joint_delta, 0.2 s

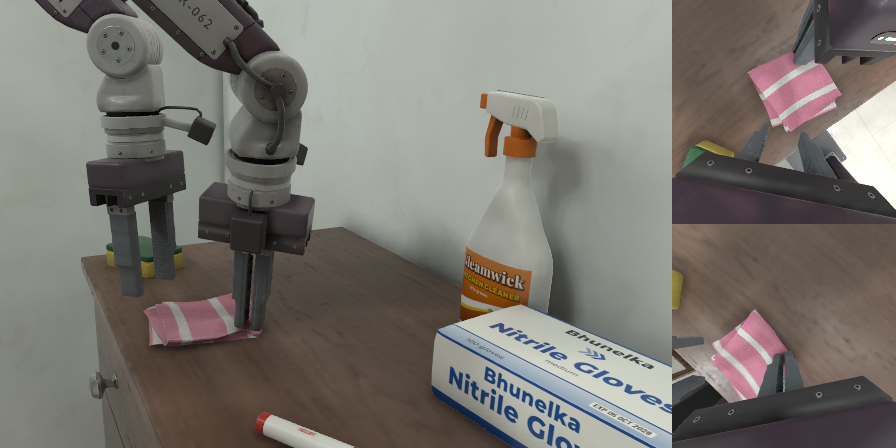R joints 0 54 78 13 50 -63, 520 -143 868, -1 17 -99, 81 -57 -11, 6. L joints -31 44 91 2 42 -20, 432 -41 892, 3 -4 -100, -77 -64 0, 50. Torso joints 656. Camera 295 -736 1149, 47 84 -26, 88 -48 3

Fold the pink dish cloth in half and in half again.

R500501501501499498502 L496550460486519514494
